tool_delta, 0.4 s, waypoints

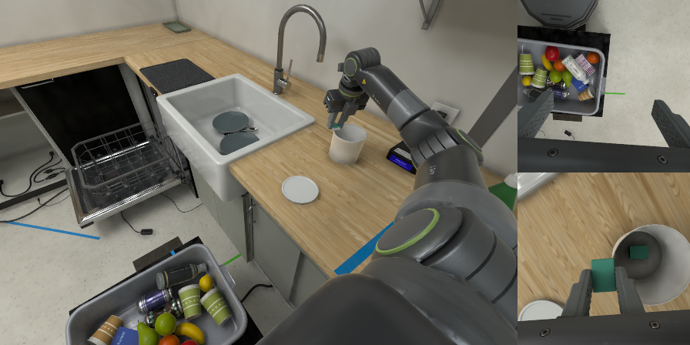R 245 432 665, -5 98 21, 98 1 19, 25. L -410 316 -69, 0 100 0, -80 0 -60, 110. Camera 575, 0 70 72, 100 0 0

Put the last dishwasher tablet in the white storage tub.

R507561501498490503475 L500500500
